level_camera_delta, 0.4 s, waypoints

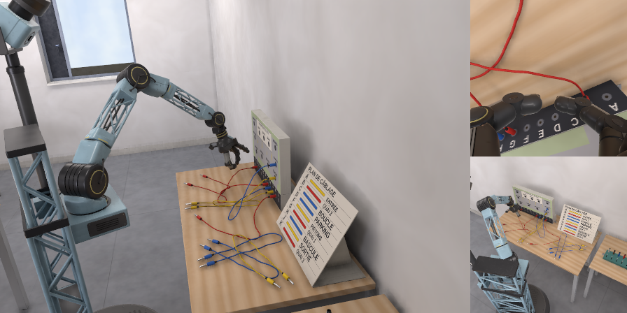R -49 797 1881, 33 94 1, 34 -13 93, 16, tips 0 -21 158, 30 124 157, 0 18 161, -30 125 157. Base. Camera 888, -3 37 93, 100 7 0

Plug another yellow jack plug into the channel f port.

R443487440506576507499t500499501i500500500m500500500r500500500
